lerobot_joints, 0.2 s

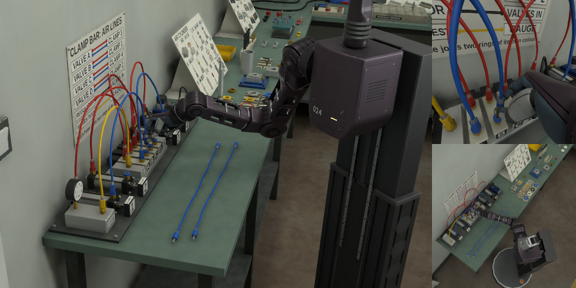R joints -13 28 32 114 4 -71 88, 386 -500 111, 61 -1 -79, -2 -100 0, 1, tips 13 30 104, 14 50 105, 6 38 53, -8 35 48, -17 32 45. Torso joints 771. Base. Camera 1131 990 924, -50 -74 -45, -84 55 3
{"j1.pos": -13.2, "j2.pos": 27.6, "j3.pos": 31.8, "j4.pos": 113.6, "j5.pos": 3.7, "j6.pos": -70.7, "j7.pos": 87.8, "grip.pos": 2, "thumb_x.pos": 12.6, "thumb_y.pos": 29.6, "thumb_z.pos": 104.0, "index_x.pos": 14.3, "index_y.pos": 49.7, "index_z.pos": 105.2, "middle_x.pos": 5.7, "middle_y.pos": 37.6, "middle_z.pos": 53.1, "ring_x.pos": -7.9, "ring_y.pos": 34.6, "ring_z.pos": 47.8, "little_x.pos": -17.3, "little_y.pos": 32.4, "little_z.pos": 45.1, "t1.pos": 770.9, "forward.pos": 0.0, "left.pos": 0.0, "turn_left.pos": 0.0}

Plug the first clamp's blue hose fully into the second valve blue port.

{"j1.pos": -12.1, "j2.pos": 27.7, "j3.pos": 30.1, "j4.pos": 112.9, "j5.pos": 1.9, "j6.pos": -71.9, "j7.pos": 87.6, "grip.pos": 0, "thumb_x.pos": 15.7, "thumb_y.pos": 48.4, "thumb_z.pos": 96.8, "index_x.pos": 16.4, "index_y.pos": 32.8, "index_z.pos": 97.9, "middle_x.pos": 5.7, "middle_y.pos": 37.7, "middle_z.pos": 53.1, "ring_x.pos": -7.9, "ring_y.pos": 34.8, "ring_z.pos": 47.3, "little_x.pos": -16.9, "little_y.pos": 32.5, "little_z.pos": 45.4, "t1.pos": 770.9, "forward.pos": 0.0, "left.pos": 0.0, "turn_left.pos": 0.0}
